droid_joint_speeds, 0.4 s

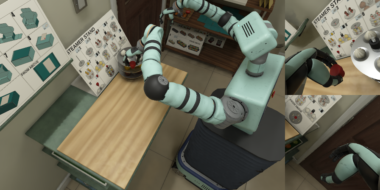R joints 81 57 -34 89 95 -106 66, 644 -229 1026, 0 0 -100, 99 13 0, 43, tips 13 12 104, 20 67 105, 5 68 106. L joints 123 61 -90 97 118 -116 138, 587 189 1052, -1 -1 -100, -76 -65 1, 27, tips 13 -19 104, 20 -58 105, 5 -59 105. Torso joints 167. Base. Camera 126 767 1795, 33 -49 -81, -81 -58 1

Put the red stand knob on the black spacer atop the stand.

[0.00, 0.00, 0.00, 0.00, 0.00, 0.00, 0.00, 0.46, 0.000, 0.000, 0.000, 0.000, 0.000, 0.000, 0.000, 0.000, 0.000, 0.18, -0.88, -0.26, -1.27, 0.44, -0.32, 0.34, 0.85, 0.000, 0.000, 0.000, 0.000, 0.000, 0.000, 0.000, 0.000, 0.000, 0.000, 0.000, 0.000, 0.000]
